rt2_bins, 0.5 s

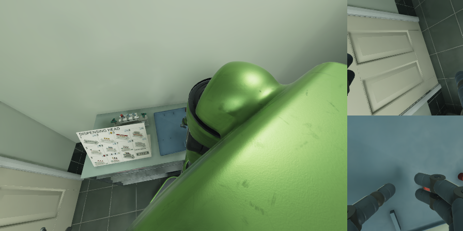R 267 -491 102, 2 -18 -98, -78 -62 10, 24, tips 0 -21 145, 12 20 146, -12 20 147. L 427 422 110, 68 18 -71, -68 -18 -71, 126, tips 0 75 145, 12 -74 147, -12 -74 147. Base. Head -52 55. Camera 76 -57 919, 35 -45 -82, -79 -61 0

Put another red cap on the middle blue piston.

0 98 124 92 152 136 110 206 128 128 128 128 128 128 128 128 128 128 128 128 128 128 128 0 128 128 128 128 128 128 128 128 128 128 128 128 128 128
